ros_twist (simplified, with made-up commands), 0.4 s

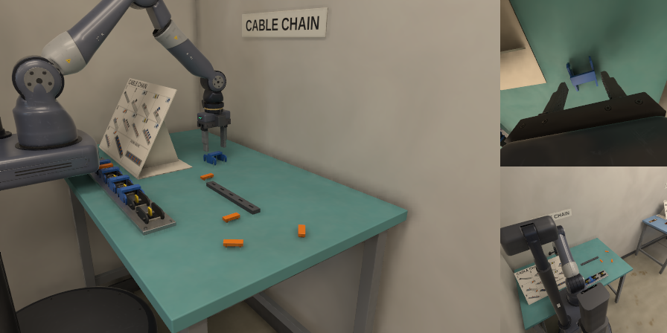R 559 -49 59, 0 0 -100, 99 11 0, 66. Base. Camera -75 -1103 414, 57 75 -33, 80 -60 1

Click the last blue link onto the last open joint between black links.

twist: {linear: {x: -0.004, y: -0.001, z: -0.025}, angular: {x: 0.00, y: 0.00, z: 0.00}}
gripper: {position: 0.066}
cmd_vel: {linear: {x: 0.000, y: 0.000}, angular: {z: 0.000}}
